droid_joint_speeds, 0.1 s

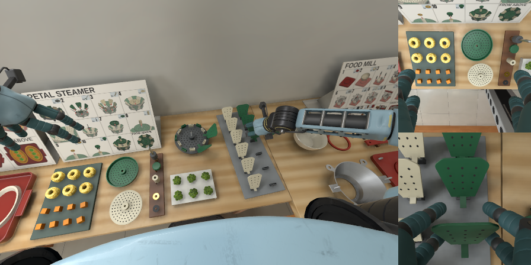R joints 88 73 -122 116 -134 44 -28, 464 -312 63, 44 2 -90, 5 -100 0, 42, tips 18 -29 132, 19 29 131, -19 30 131, -19 -29 131. L joints 102 82 -83 124 -77 105 -46, 368 322 322, 0 0 -100, 0 -100 0, 112, tips 19 66 131, 19 -66 131, -19 -66 131, -19 66 131. Torso joints 772. Base. Head -9 57. Camera 122 -11 638, 53 -8 -84, -15 -99 0

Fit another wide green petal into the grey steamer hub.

[0.08, 0.05, 0.04, 0.09, 0.09, 0.10, -0.06, 0.63, 0.000, 0.000, 0.000, 0.000, 0.000, 0.000, 0.000, 0.000, 0.000, 0.000, 0.000, 0.000, 0.00, 0.00, 0.00, 0.00, 0.00, 0.00, 0.00, 0.00, 0.000, 0.000, 0.000, 0.000, 0.000, 0.000, 0.000, 0.000, 0.000, 0.000, 0.000, 0.000, 0.000, 0.000, 0.000, 0.00, 0.00, 0.00]
